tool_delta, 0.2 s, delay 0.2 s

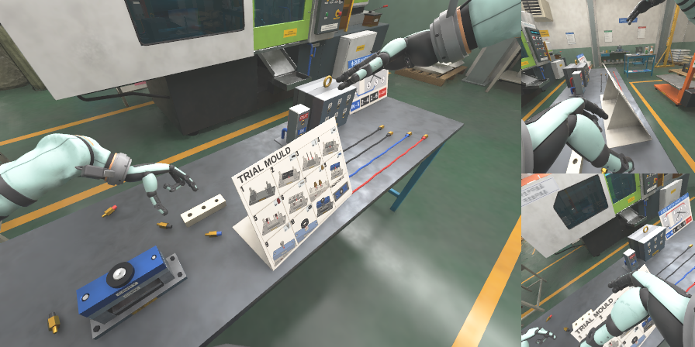R 149 133 368, -87 48 -9, 13 40 91, 81, tips 13 -10 103, 18 89 104, 3 89 105. L -183 361 297, 53 75 -39, -59 0 -81, 48, tips 13 2 104, 13 -80 105, 5 -37 62. Base. Camera 611, -1 69 72, 100 1 0

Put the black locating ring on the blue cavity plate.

done
